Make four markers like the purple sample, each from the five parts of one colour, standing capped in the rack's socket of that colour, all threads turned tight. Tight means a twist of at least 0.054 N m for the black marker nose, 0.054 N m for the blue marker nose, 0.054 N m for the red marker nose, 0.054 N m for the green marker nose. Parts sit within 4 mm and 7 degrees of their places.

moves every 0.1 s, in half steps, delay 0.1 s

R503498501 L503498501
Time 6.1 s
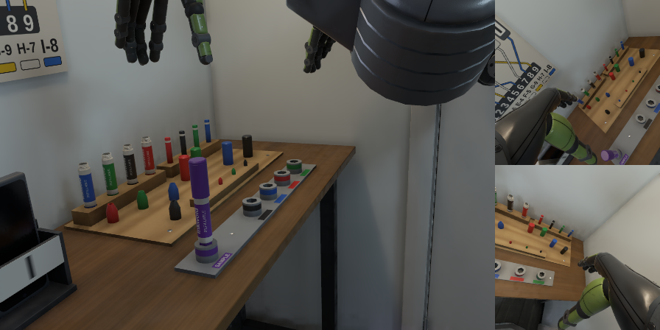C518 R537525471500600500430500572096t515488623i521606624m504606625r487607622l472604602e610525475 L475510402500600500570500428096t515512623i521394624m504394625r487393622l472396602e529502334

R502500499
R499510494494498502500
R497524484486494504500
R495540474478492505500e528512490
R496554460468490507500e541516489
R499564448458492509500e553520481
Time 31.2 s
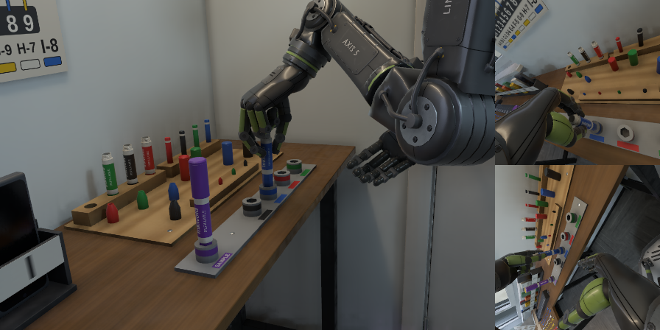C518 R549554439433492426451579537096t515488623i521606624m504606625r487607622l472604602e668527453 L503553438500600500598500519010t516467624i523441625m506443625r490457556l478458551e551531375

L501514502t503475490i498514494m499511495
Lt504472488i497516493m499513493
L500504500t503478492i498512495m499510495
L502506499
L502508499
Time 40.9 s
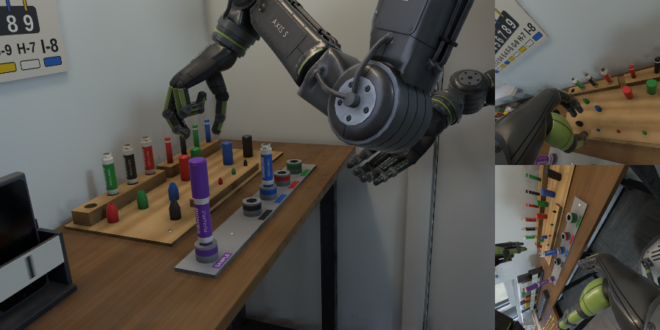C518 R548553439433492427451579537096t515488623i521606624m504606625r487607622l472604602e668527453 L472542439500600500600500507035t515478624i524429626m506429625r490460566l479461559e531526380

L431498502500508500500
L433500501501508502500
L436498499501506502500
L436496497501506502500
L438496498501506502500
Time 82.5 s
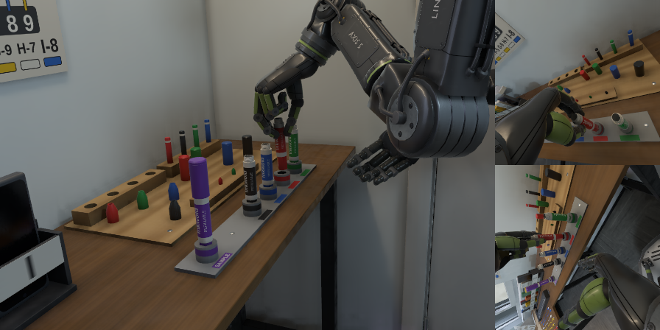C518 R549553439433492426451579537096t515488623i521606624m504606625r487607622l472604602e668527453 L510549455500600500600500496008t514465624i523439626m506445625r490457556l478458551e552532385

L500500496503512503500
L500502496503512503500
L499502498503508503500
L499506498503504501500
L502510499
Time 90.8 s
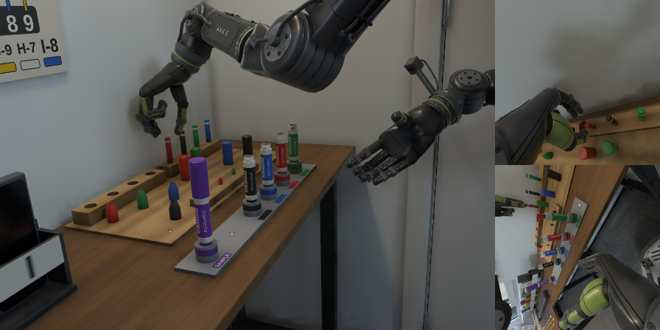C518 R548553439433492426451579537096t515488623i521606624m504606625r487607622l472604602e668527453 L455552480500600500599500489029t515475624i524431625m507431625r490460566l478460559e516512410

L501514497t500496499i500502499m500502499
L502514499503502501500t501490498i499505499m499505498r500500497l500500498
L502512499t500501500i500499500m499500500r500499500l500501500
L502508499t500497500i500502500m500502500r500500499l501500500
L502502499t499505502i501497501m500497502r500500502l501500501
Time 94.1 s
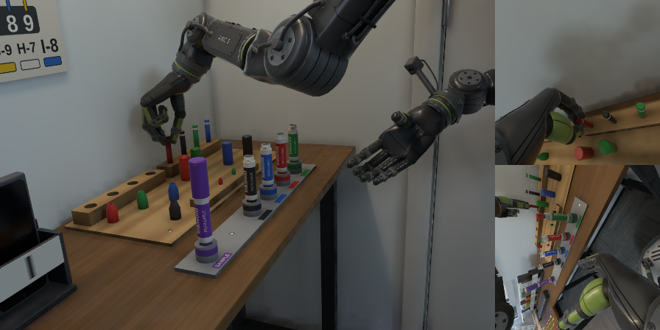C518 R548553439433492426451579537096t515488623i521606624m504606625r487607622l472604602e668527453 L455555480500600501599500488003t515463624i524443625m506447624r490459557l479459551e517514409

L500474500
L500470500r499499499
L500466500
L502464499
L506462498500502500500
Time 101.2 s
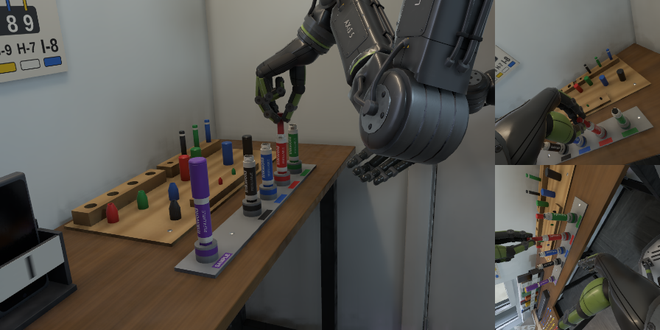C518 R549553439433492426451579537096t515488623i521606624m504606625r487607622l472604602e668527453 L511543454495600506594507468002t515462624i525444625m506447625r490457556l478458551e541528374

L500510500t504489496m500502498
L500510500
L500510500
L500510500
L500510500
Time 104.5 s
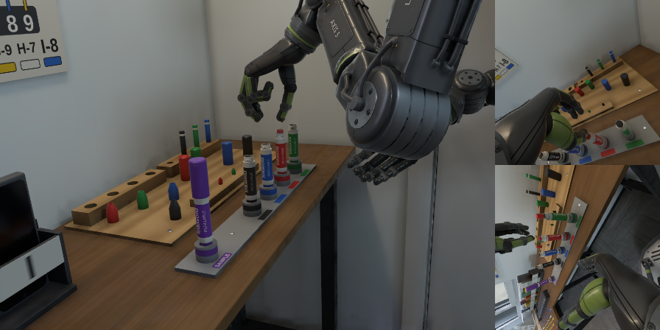C518 R549553439433492426451579537096t515488623i521606624m504606625r487607622l472604602e668527453 L503542460496600505595506471026t515474624i524432625m507433625r490459566l479461560e537528381

L453500538499494498500
L448498540500494500500
L446500541498494501500e469486544
L444500542497494499500
L445500544499494498500
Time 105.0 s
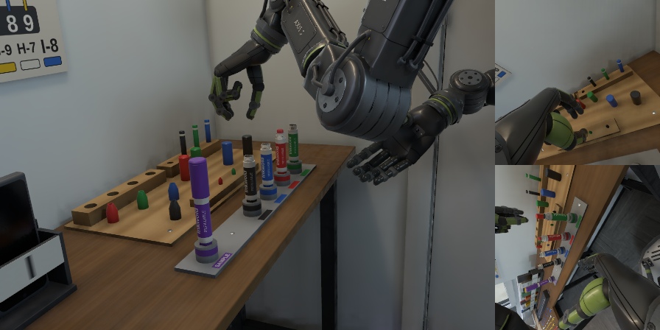C518 R549553439433492427451579537096t515488623i521606624m504606625r487607622l472604602e668527453 L490543469497600503597504475026t515474624i524432625m507433625r490459566l479461560e532526391

L446502545499494498500
L447502543500494500500
L448502540500494500500e466470541
L449500539500494500500e457462536
L449498539500492500500e464462542
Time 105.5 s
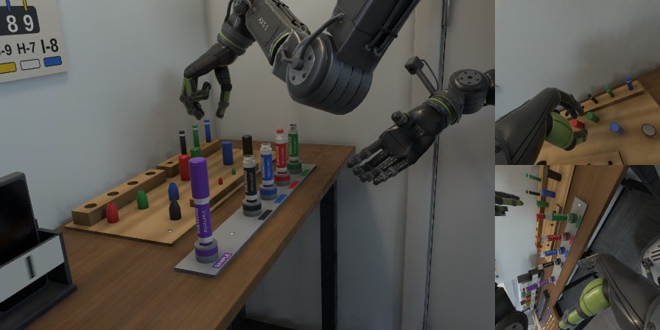C518 R548553439433492427451579537096t515488623i521606624m504606625r487607622l472604602e668527453 L475544481498600502598502481026t515474624i524432625m507433625r490459566l479461560e524520405

L454502540500494500500e465462539
L459506535500496500500e469464535
L464514527498494501500
L472522521
L479526516500496500500
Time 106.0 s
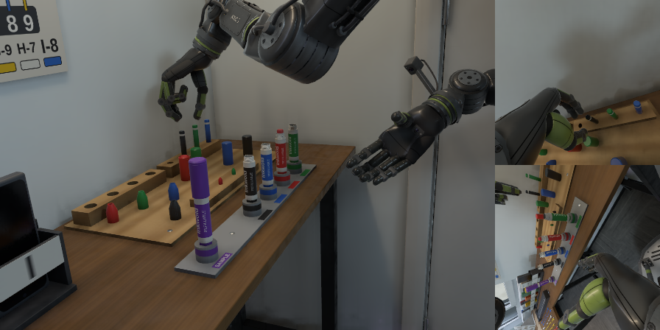C518 R548553439433492427451579537096t515488623i521606624m504606625r487607622l472604602e668527453 L463547491499600500599501487026t515474624i524432625m507433625r490459566l479461560e516510415

L485524511
L493514505500498500500
hold
hold
hold
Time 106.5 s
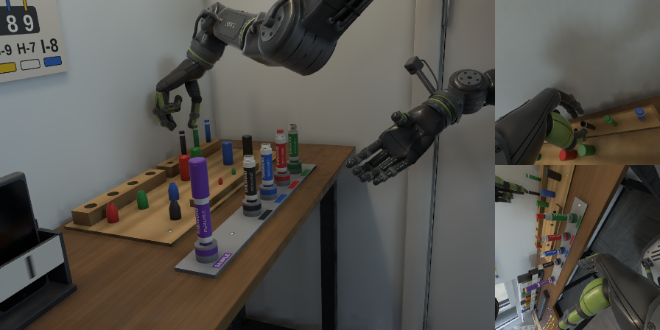C518 R548553439433492426451579537096t515488623i521606624m504606625r487607622l472604602e668527453 L460551493500600500599500489026t515474624i524432625m507433625r490459566l479461560e516507419

hold
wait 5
L501502497
L500510496
L500514496
L502514495
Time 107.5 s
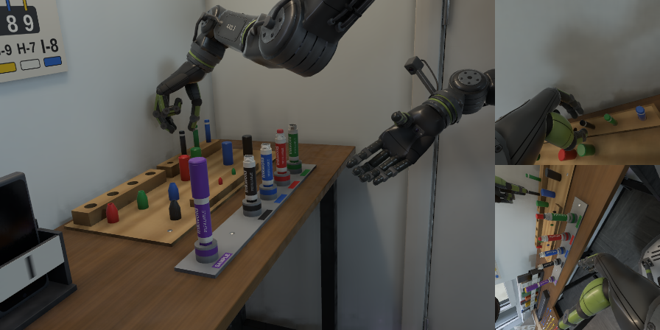C518 R548553439433492426451579537096t515488623i521606624m504606625r487607622l472604602e668527453 L460553493500600500599500489026t515474624i524432625m507433625r490459566l479461560e516508419

L502512495
L500510496
hold
L502500499
hold
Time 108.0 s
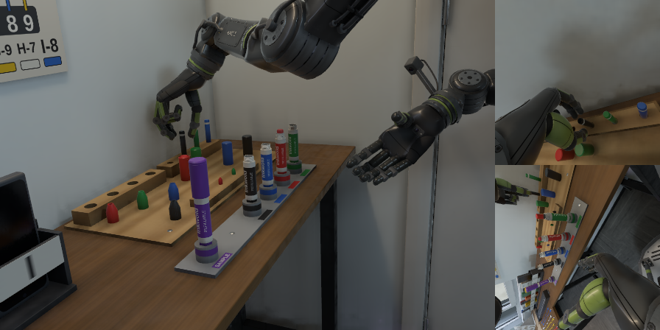C518 R548553439433492426451579537096t515488623i521606624m504606625r487607622l472604602e668527453 L460556492500600500599500489026t515474624i524432625m507433625r490459566l479461560e517509418

hold
L501498502t500496500i500505500m500505500
hold
L501496502502500499500t500496500i500506500m500505500
Lt500497500i500506500m500506500
Lt500497500i500506500m500505500
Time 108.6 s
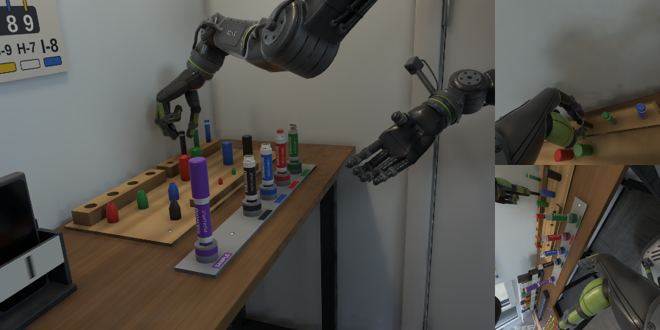C518 R548553439433492426451579537096t515488623i521606624m504606625r487607622l472604602e668527453 L460556492500600500599500489016t515470624i524438626m506438626r490459566l479461560e517508419

Lt500497501i499506500m500506500
Lt500496501i499506500m500506500
Lt500496500i500506500m500506500
Lt500497499m500503499
Lt500493497i499503498l500500499
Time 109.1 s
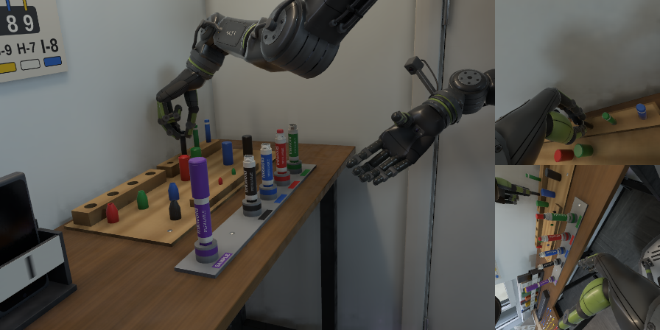C518 R548553439433492426451579537096t515488623i521606624m504606625r487607622l472604602e668527453 L460556492500600501599500489005t515467625i524446626m507447626r490459566l479461560e517508419

Lt501488496i498504497m499504497r500500497l500500498
Lt502485495i498505497m499505497l501500497
Lr500500497
L502490499t501488496r500500497l501499497
L502482499
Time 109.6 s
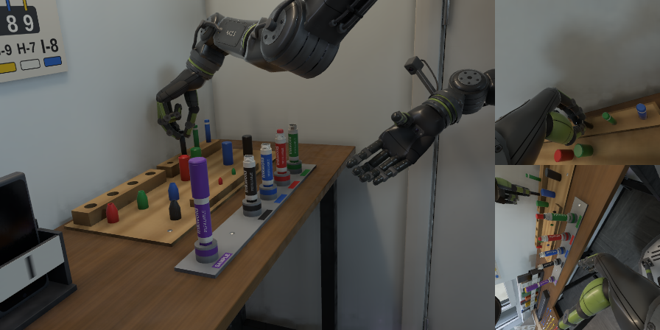C518 R548553439433492426451579537096t515488623i521606624m504606625r487607622l472604602e668527453 L460556492500600501599500489003t515464624i524446625m506447625r490459562l479461557e517508419

L502474499i498507497r500500497l500500498
L502470499r500499497l500500498
L502468499
L501468497i499507498r500499497l500499498
L501464497
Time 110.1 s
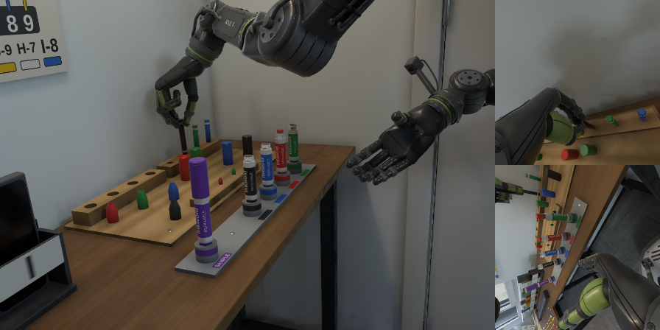C518 R548553439433492426451579537096t515488623i521606624m504606625r487607622l472604602e668527453 L460549492500600501599500489003t515464624i523446625m506447625r490459558l479460553e516508418

L502464495
L507466486498502501500r500499499l500499499
L514470477498504501500
L519476468500504500500
L524480459500504500500e494516457
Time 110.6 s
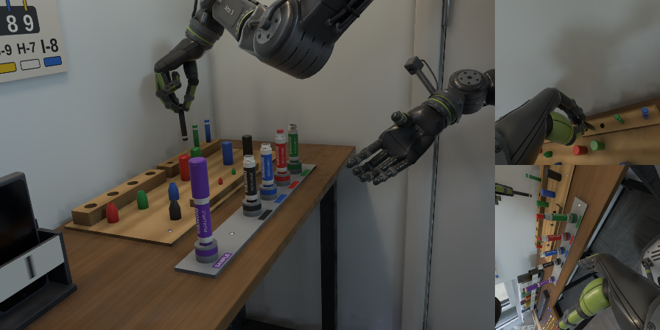C518 R548553439433492426451579537096t515488623i521606624m504606625r487607622l472604602e668527453 L462541489499600500599501487003t515464624i524446626m506447625r490458556l478459551e514508416

L525484452499504498500
L525484448499504498500
L527484447500506500500
L531482445
L533482444500504500500
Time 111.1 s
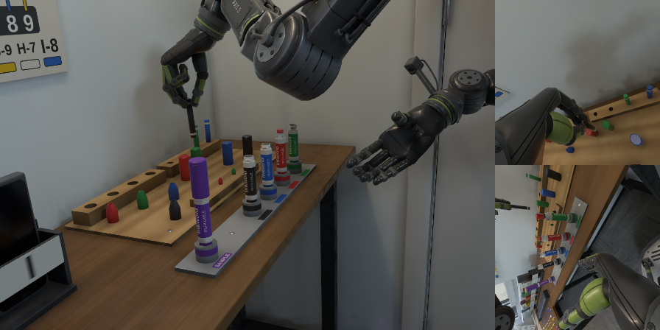C518 R548553439433492426451579537096t515488623i521606624m504606625r487607622l472604602e668527453 L469536473499600501598501482003t515464624i524446626m506447625r490458556l478459551e514514399

L531482445499506498500
L529482442497506499500
L531482441498504501500
L534482442500504500500e503504442
L535482441499506498500e502500440
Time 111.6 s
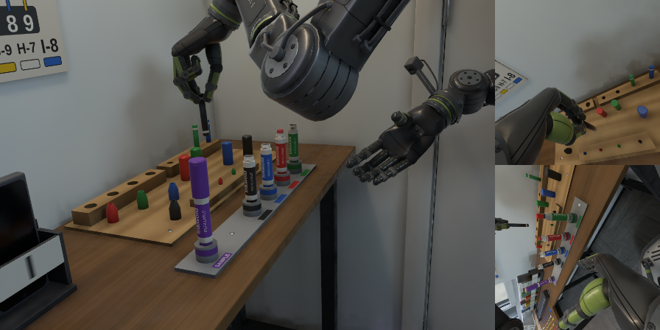C518 R548553439433492426451579537096t515488623i521606624m504606625r487607622l472604602e668527453 L476532459499600500598501478003t515464624i524446626m506447625r490458556l478459551e516517387

L533482440499506498500
L534484442
L532488443498504501500
L532490443498506501500
L531494445499506498500
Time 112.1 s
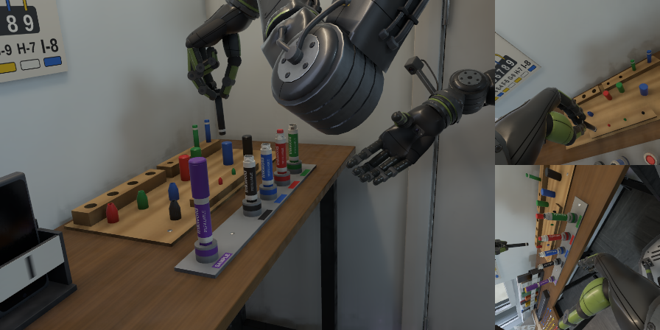C518 R548553439433492426451579537096t515488623i521606624m504606625r487607622l472604602e668527453 L486528441499600500596501473003t515464624i524446626m506447625r490458556l478459551e519516367

L530498448499504498500
L527498451498504501500
L525498457498504501500i498508497r499499499
L525500461
L522504464500502500500e517484449
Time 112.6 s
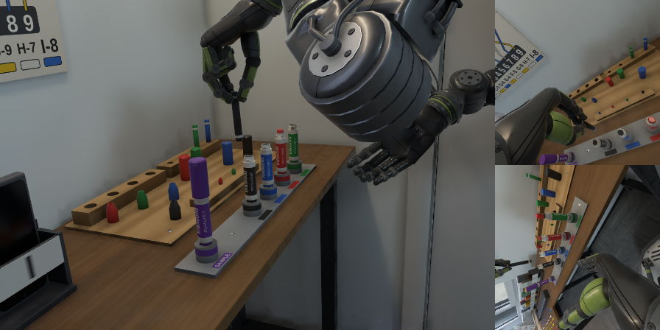C518 R548553439433492426451579537096t515488623i521606624m504606625r487607622l472604602e668527453 L492528429499600500595501469002t515464624i524447625m506447625r490457556l478459551e523514355

L518510471500504500500
L514514477
L508510488
hold
L501500502
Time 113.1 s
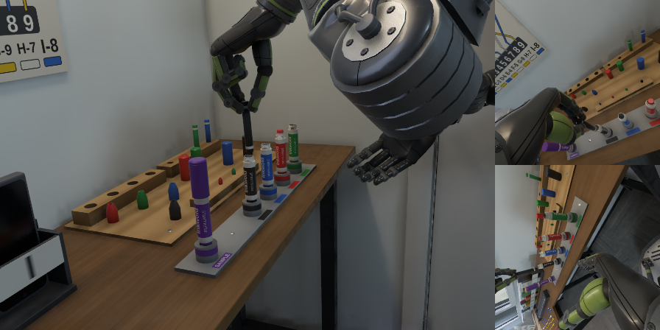C518 R549553438433492426451579537096t515488623i521606624m504606625r487607622l472604602e668527453 L496531422499600500595501468002t515464624i524447625m506447625r490457556l478459551e528511344

hold
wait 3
L501500502
L502500504
hold
L501498502
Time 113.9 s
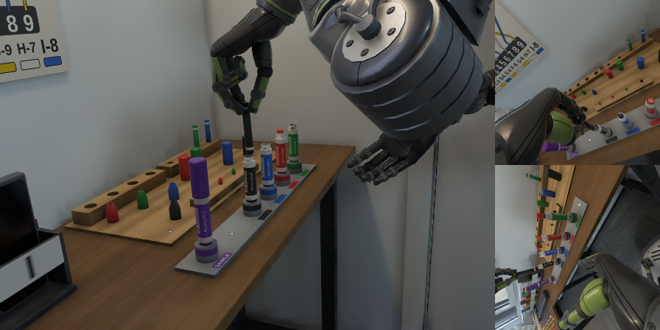C518 R549553439433492426451579537096t515488623i521606624m504606625r487607622l472604602e668527453 L496531423499600500595501468002t515464624i524447625m506447625r490457556l478459551e528511344

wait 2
L501500502501500502500
L503500501502500504500
L503500503502500504500
L502500504502500506500
L500502504501500506500
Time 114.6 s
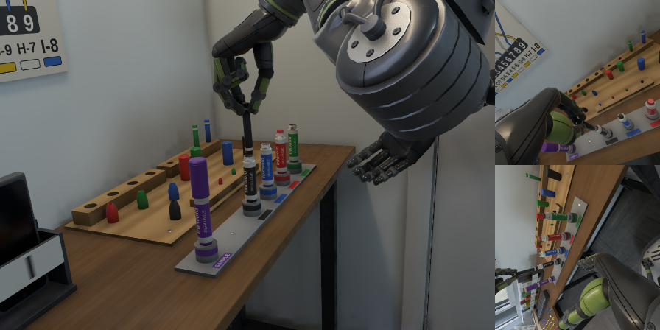C518 R549553439433492426451579537096t515488623i521606624m504606625r487607622l472604602e668527453 L496531423496600501595504468002t515464624i524447625m506447625r490457556l478459551e530511343

L502502504500500504500
hold
L501500502501500502500
hold
L501498502
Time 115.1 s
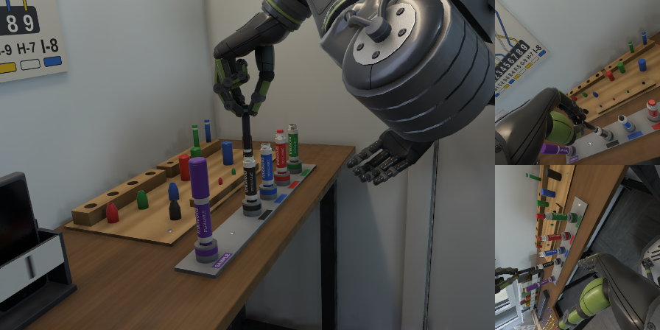C518 R548553439433493426451579537096t515488623i521606624m504606625r487607622l472604602e668527453 L496532423494600502594507468002t515464624i524447625m506447625r490457556l478459551e530511343

hold
Lt501489497i498508496
hold
hold
hold
L501498502497500499500
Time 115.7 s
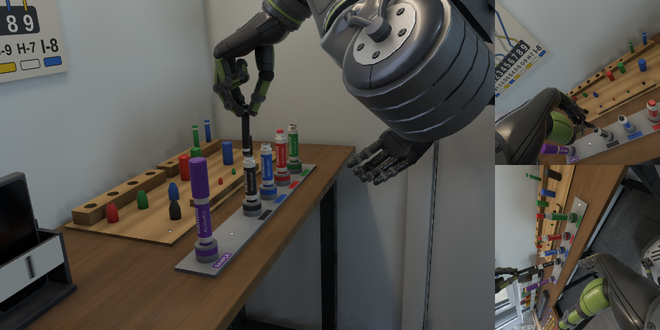C518 R549553439433493426451579537096t515488623i521606624m504606625r487607622l472604602e668527453 L496532423494600502594507468002t515464624i524447625m506447625r490457556l478459551e530511343

L503498503495500498500
L503498503494500496500
L502498504494500496500
L502500504495500498500
L502500504495500498500
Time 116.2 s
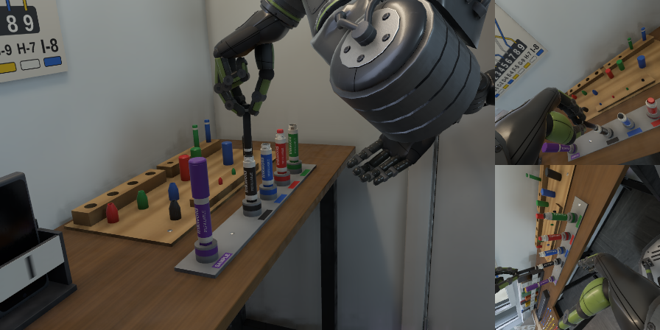C518 R548553439433492426451579537096t515488623i521606624m504606625r487607622l472604602e668527453 L496532423496600497595503468002t515464624i524447625m506447625r490457556l478459551e528512345

hold
hold
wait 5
L501500502
L501504502
L501506502
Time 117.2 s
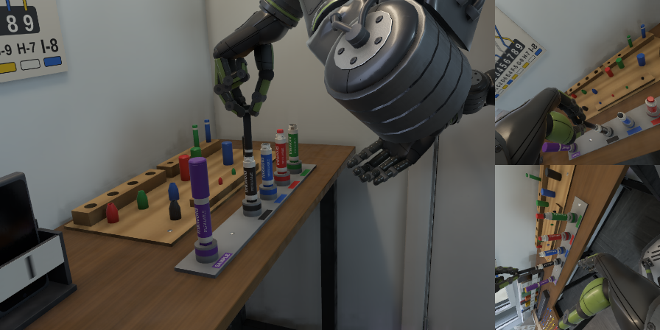C518 R548553439433492426451579537096t515488623i521606624m504606625r487607622l472604602e668527453 L496532423497600496595502467002t515464624i524447625m506447625r490457556l478459551e528513347

L502508499
L502508499
L501508502
L500508504
L502510504
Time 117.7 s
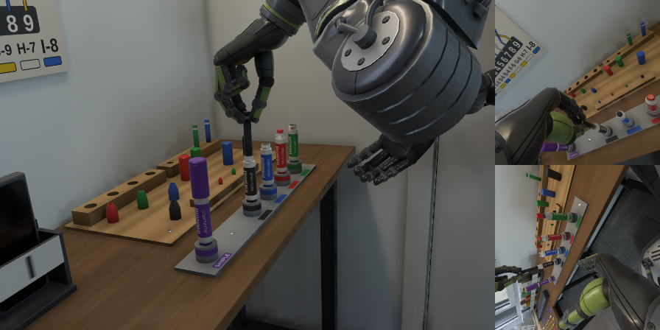C518 R548553439433493426451579537096t515488623i521606624m504606625r487607622l472604602e668527453 L496535423497600496595502467002t515464624i524447625m506447625r490457556l478459551e529513346

L501510502
L501510502
L503510501
L503510501
L503510501
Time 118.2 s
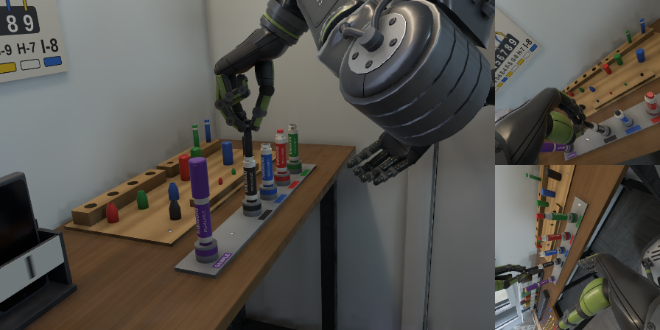C518 R548553439433493426451579537096t515488623i521606624m504606625r487607622l472604602e668527453 L496538423497600496595501467002t515464624i524447625m506447625r490457556l478459551e530513345

L503510501
L501510502
L501510502
L501508502
L501508502
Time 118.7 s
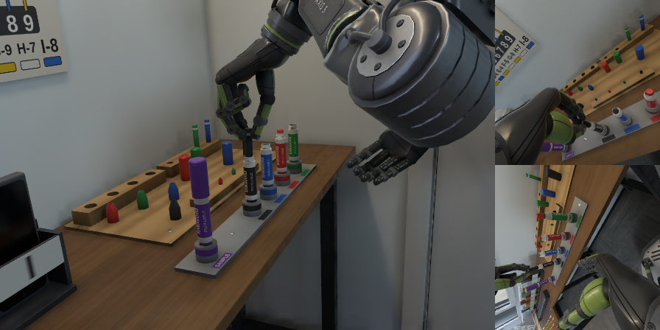C518 R548553439433493426451579537096t515488623i521606624m504606625r487607622l472604602e668527453 L496541423497600496595502467002t515464624i524447625m506447625r490457556l478459551e532513344

L501510502
L501510502
L502508504
L501508502
L500510500
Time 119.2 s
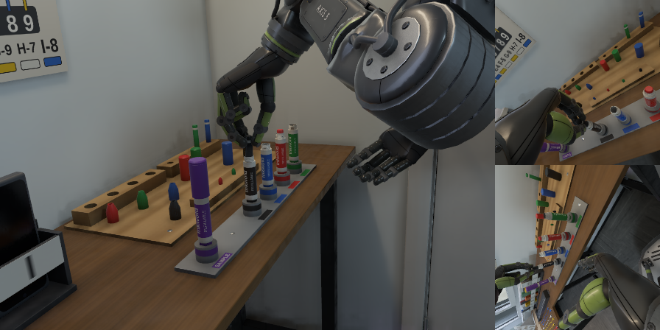C518 R549553439433493426451579537096t515488623i521606624m504606625r487607622l472604602e668527453 L496544423497600496595501467002t515464624i524447625m506447625r490457556l478459551e533514344

L501512502
L502510504
L501506502
hold
hold
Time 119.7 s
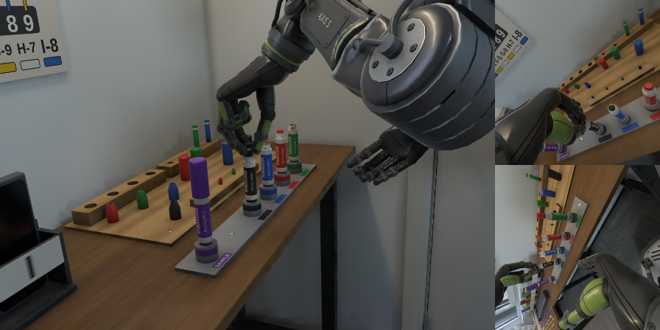C518 R549553439433493426451579537096t515488623i521606624m504606625r487607622l472604602e668527453 L496547423497600496595501467002t515464624i524447625m506447625r490457556l478459551e534514343

hold
Lt502488496
Lt501493498i499504499m500503499
Lt500499500i500501500m500501500
Lt500502500i500498500m500498500
Lt500504500i500497500m500496500
Lt500508500i501491500m500490500r500501501l500501501
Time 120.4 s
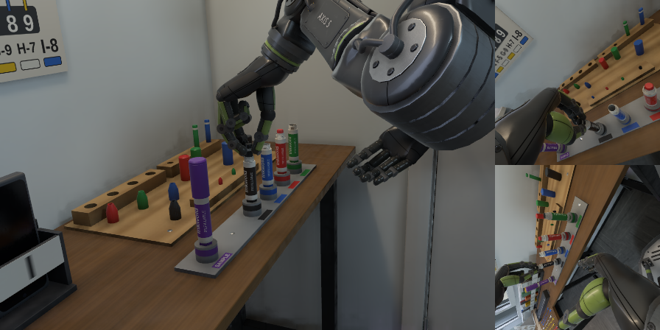C518 R549553439433493426451579537096t515488623i521606624m504606625r487607622l472604602e668527453 L496547423497600496595501467006t515466624i524445625m506445625r490457556l478459551e534514343

Lt500510500i501486500m500486500r500501502l500501504
Lt500505500i499490500m500490500r500502506l500501503
Lm500496500r500501504l501501506
Lr500501507
Ll501501504
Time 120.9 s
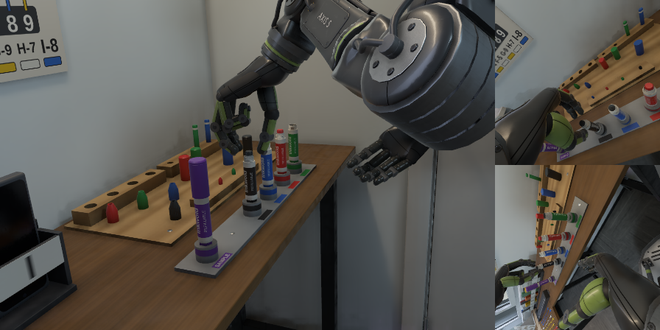C518 R549553439433493426451579537096t515488623i521606624m504606625r487607622l472604602e668527453 L496547423497600496595502467027t515474624i524433625m506432625r490459561l478460555e534514343

Lr500501503l500500502
Lr500500501
Lr500500501
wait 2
L503492501
L501484502
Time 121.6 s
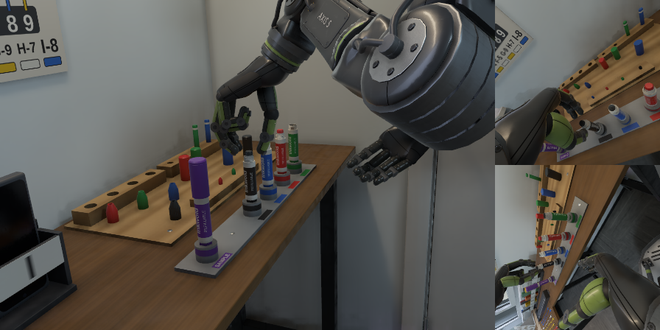C518 R549553439433493426451579537096t515488623i521606624m504606625r487607622l472604602e668527453 L496547423497600496595501467026t515474624i524433625m506433625r490460566l478461559e534514343

L497478508
L493478514
L490484526500498500500
L488494538
L485498546500498500500e479516548
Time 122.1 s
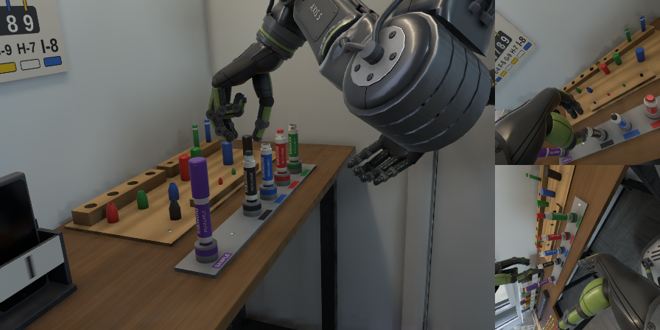C518 R549553439433493426451579537096t515488623i521606624m504606625r487607622l472604602e668527453 L494542427497600496595502468026t515474624i524433625m506433625r490460566l478461559e531515347

L485498550502498499500
L484498553502498499500
L483498555500498500500
L479498557500496500500
L478498560
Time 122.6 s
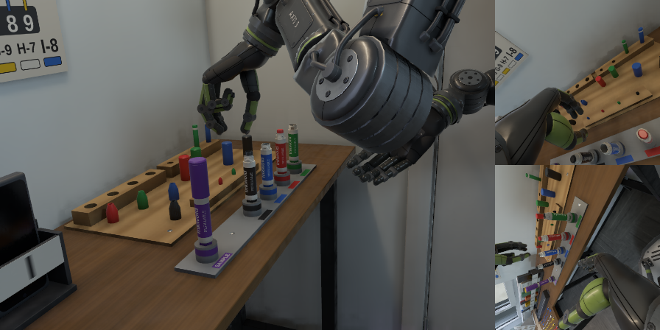C518 R548553439433493427451579537096t515488623i521606624m504606625r487607622l472604602e668527453 L489542441498600496595501470026t515474624i524433625m506433625r490460566l478461559e527520363

L480500563502498499500
L481502563502496499500
L481500563
L477498562503498501500
L478498564503496501500
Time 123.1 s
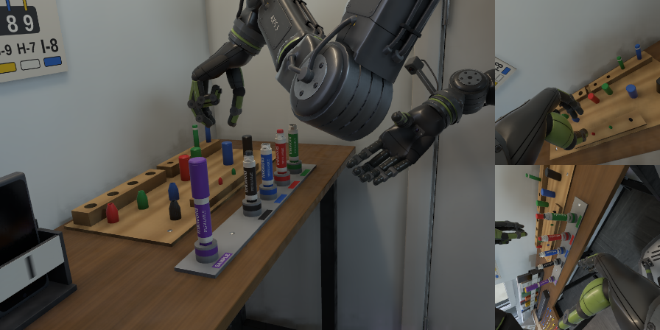C518 R548553439433492427451579537096t515488623i521606624m504606625r487607622l472604602e668527453 L483543458499600497596500473026t515474624i524433625m506433625r490460566l478461559e523522381

L478498566e486488563
L478498566502498499500
L478498564502496499500
L477498562
L478496560503498501500
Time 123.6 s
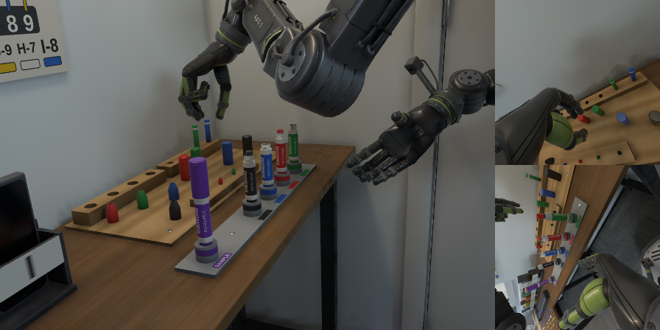C518 R548553439433492427451579537096t515488623i521606624m504606625r487607622l472604602e668527453 L476543478500600498597500477026t515474624i524433625m506433625r490460566l478461559e520517402

L481498556503498501500
L483500555503496501500e486472548
L484500553e478466544
L483500551502498499500e487468545
L484506548502498499500e497474547
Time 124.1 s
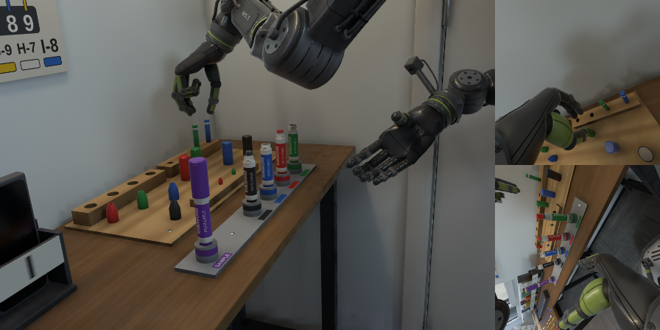C518 R548553439433492427451579537096t515488623i521606624m504606625r487607622l472604602e668527453 L471544492500600499598500479026t515474624i524433625m506433625r490460566l478461559e517511413

L487512545
L489520535501498502500
L491522530503496501500
L491524526
L493520518
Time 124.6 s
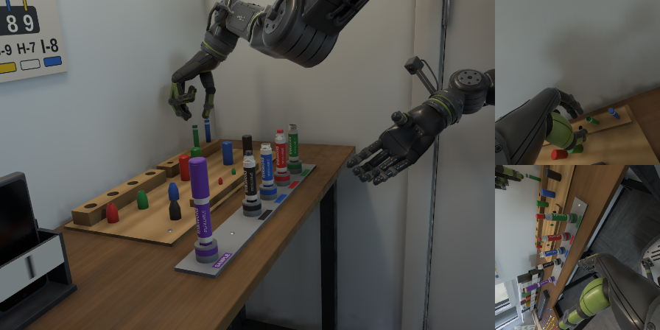C518 R548553439433492427451579537096t515488623i521606624m504606625r487607622l472604602e668527453 L467549503500600500598500481026t515474624i524433625m506433625r490460566l478461559e518505425

L498510510
hold
hold
hold
hold
hold
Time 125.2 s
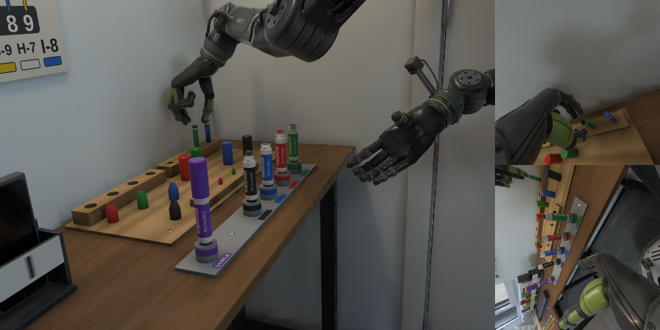C518 R548553439433492426451579537096t515488623i521606624m504606625r487607622l472604602e668527453 L466551505500600500598500481026t515474624i524433625m506433625r490460566l478461559e519504428

hold
hold
L501496497
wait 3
L500502500
L499508498500498500500
L500510500
L500512500
L500512500
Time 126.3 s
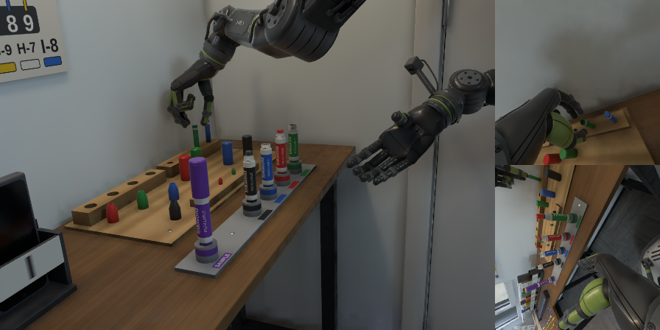C518 R548553439433492426451579537096t515488623i521606624m504606625r487607622l472604602e668527453 L466553505500600500598500482026t515474624i524433625m506433625r490460566l478461559e519503428

L499510498
hold
L499500498500498500500
hold
hold
